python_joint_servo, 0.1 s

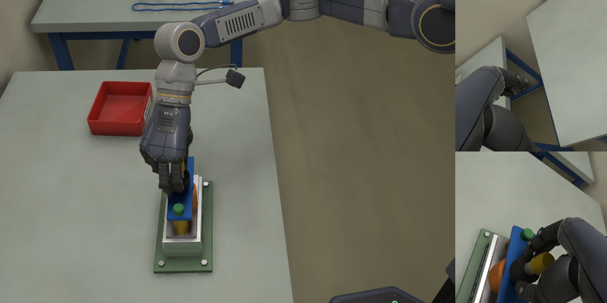R joints 52 77 -86 80 102 -64 -45, 534 -188 148, 0 0 -100, 39 92 0, 28, tips 15 25 124, 23 68 125, 6 67 125, -10 40 59, -21 40 53. L joints 69 61 -48 123 59 -107 25, 413 302 276, 0 0 -100, -100 0 0, 96, tips 15 12 123, 21 -106 124, 4 -106 125, -13 -107 122, -28 -104 102. Torso joints 612. Base. Camera 540 358 760, -12 -69 -71, -98 18 -1
right.servo_j([0.906, 1.339, -1.495, 1.390, 1.773, -1.122, -0.794])
right.gripper.move(0.028)
right.move_thumb(0.015, 0.025, 0.124)
right.move_index(0.023, 0.068, 0.125)
right.move_middle(0.006, 0.067, 0.125)
right.move_ring(-0.010, 0.040, 0.059)
right.move_little(-0.021, 0.040, 0.053)
left.servo_j([1.208, 1.065, -0.837, 2.145, 1.029, -1.868, 0.445])
left.gripper.move(0.096)
left.move_thumb(0.015, 0.012, 0.123)
left.move_index(0.021, -0.106, 0.124)
left.move_middle(0.004, -0.106, 0.125)
left.move_ring(-0.013, -0.107, 0.122)
left.move_little(-0.028, -0.104, 0.102)
torso.move(0.612)
base.move(0.000, 0.000, 0.000)

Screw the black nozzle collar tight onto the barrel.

right.servo_j([0.980, 1.374, -1.581, 1.575, 1.531, -0.931, -0.270])
right.gripper.move(0.013)
right.move_thumb(0.018, 0.052, 0.115)
right.move_index(0.022, 0.055, 0.121)
right.move_middle(0.006, 0.054, 0.120)
right.move_ring(-0.010, 0.041, 0.057)
right.move_little(-0.021, 0.041, 0.052)
left.servo_j([1.207, 1.065, -0.838, 2.144, 1.027, -1.867, 0.445])
